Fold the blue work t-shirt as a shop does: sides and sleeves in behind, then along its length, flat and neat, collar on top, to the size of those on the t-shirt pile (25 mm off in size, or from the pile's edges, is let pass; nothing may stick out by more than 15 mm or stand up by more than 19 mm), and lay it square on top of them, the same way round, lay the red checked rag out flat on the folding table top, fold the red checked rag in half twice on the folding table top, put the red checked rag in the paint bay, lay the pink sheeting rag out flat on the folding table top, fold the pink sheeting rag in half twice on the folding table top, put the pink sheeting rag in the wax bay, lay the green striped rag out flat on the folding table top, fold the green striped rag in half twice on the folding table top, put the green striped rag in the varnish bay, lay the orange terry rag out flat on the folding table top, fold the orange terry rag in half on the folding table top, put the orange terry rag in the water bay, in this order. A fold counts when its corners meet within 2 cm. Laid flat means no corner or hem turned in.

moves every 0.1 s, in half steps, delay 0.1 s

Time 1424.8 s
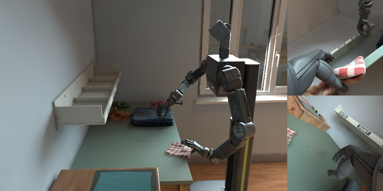C518 R531684688472594480423466447030t513518605i518561605m503561605r490561602l477563591e601631770 L563711616409535523534594492081t513508604i518413605m503412605r490412602l477413586e636658570

L504506500r500505500
L504506500t499496500i500505500m500504500r500505500l500503502
L505506498t499496500i500504500m500504500r500505500l500503502
L505506498i500504500m500504500r500505500l500504502
L505508498t500496500i500505500m500504500r500505500l500504502
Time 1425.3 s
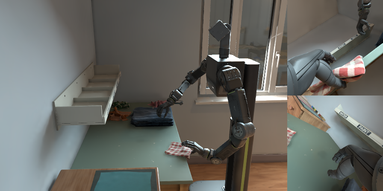C518 R531684688472594480423466447030t513518605i518561605m503561605r490561602l477563591e601631770 L563712616409534523533594492064t512499605i518423605m503421606r490421602l477419589e636658571

L505508498t500496500m500504500r500505500
L505508498i500505500m500504500r500505500l500504502
L507506499t500497500i500505500m500505500r500505500l500504501
L507506499t500497500i500505500m500505500r500505500l500504501
L507506499t500497500i500505500m500505500r500505500l500506500
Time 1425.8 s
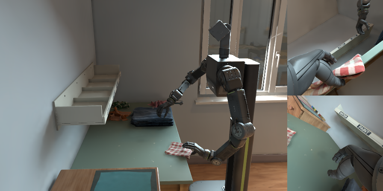C518 R531684688473594480423466447030t513518605i518561605m503561605r490561602l477563591e601631770 L564714616409534523533594492053t512494605i518431605m503427606r490428602l477425592e636659573

Lt500497500i500505500m500505500r500505500
Lt500496500i500505500m500505500r500505500l500504500
Li500505500m500506500r500505500l500505500
Lt500496500i500505500m500506500r500505500l500505500
Lt500496500i500505500m500506500r500505500l500505500
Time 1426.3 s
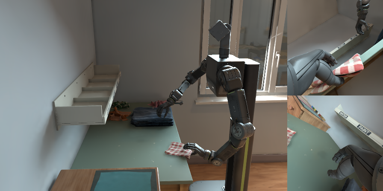C518 R531684688472594480423466447030t513518605i518561605m503561605r490561602l477563591e601631770 L565714616409534523533594492039t512489605i518439605m503436606r490436602l477434592e635659573

Lt500496500i500505500m500506500r500505500l500505500
Lt500495500i500506500m500506500r500505500l500505500
Lt500495500i500506500m500506500r500505500l500505500
Lt500494500i500506500m500506500r500505500l500505500
Lt500494500i500506500m500506500r500505500l500505500
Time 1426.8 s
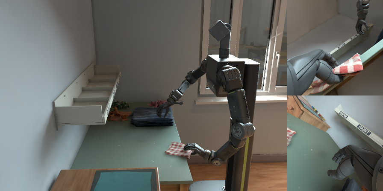C518 R531684688472594480423466447030t513518605i518561605m503561605r490561602l477563591e601631770 L565714616409534523533594492024t513482605i517447606m503445606r490444602l476441592e636659573

Lt500494500i500506500m500506500r500505500l500505500
Lt500494500i500506500m500506500r500505500l501505500
Lt500494500i500506500m500506500r500505500l501505500
Lt500494499i500506499m500506499r500505500l500505500
Lt500494499i500507498m500507499r500505500l500505500
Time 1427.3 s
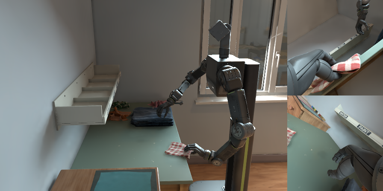C518 R531684688472594480423466447030t513518605i518561605m503561605r490561602l477563591e601631770 L565714616409534523533594492007t513474605i518455606m503454606r490451602l477449592e636659573

Lt500494499i500506498m500506499r500505500l500505500
Lt500495500m500506500r500505500l500505500
Lt500494500m500506499r500505500l500505500
Lt500499500m500504499r500505500l500505500
Lt501496499i500503499r500505500l500505500
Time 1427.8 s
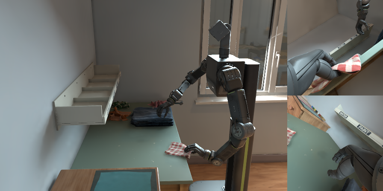C518 R532684688472594480423466447030t513518605i518561605m503561605r490561602l477563591e601631770 L565714616409534523533594492003t512473606i518458605m503457607r490458603l477457592e636659573

Lt501488497i499504499m501506497
Lt502480494i499507497m501508496
Lt502477492i498510496m501509496r501504498
Lm501509495
Lt503478491
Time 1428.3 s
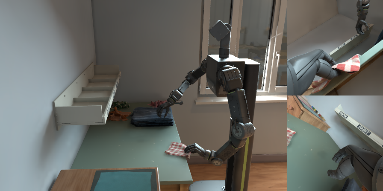C518 R532684688472594480423466447030t513518605i518561605m503561605r490561602l477563591e601631770 L565714616409534523533594491001t511471605i516457606m502457607r489460603l476460592e636659573

Li500511495m502510495
hold
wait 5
L500496500
L500490500500498496500
L500480500
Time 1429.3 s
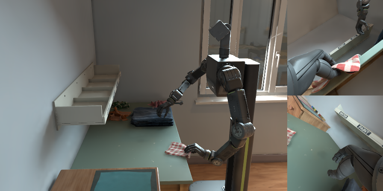C518 R532684688472594480423466447030t513518605i518561605m503561605r490561602l477563591e601631770 L565714616409534523533594491001t512471605i517457605m504457607r489460603l476460592e636659572

L500470500499496493500
L499460502499496493500
L496454503500496491500
L492452503500496491500
L488452503498496490500
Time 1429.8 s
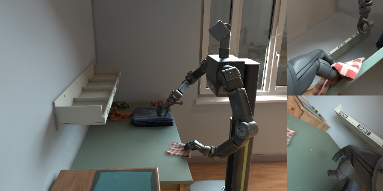C518 R531684688472594480423466447030t513518605i518561605m503561605r490561602l477563591e601631770 L564706616411540520539592492001t512471605i517457605m504458607r490462602l476460592e640654566

L481452502498496490500
L477452502499496493500e516484481
L474452503499496493500e516486485
L474452503499496493500
L476452504499496493500
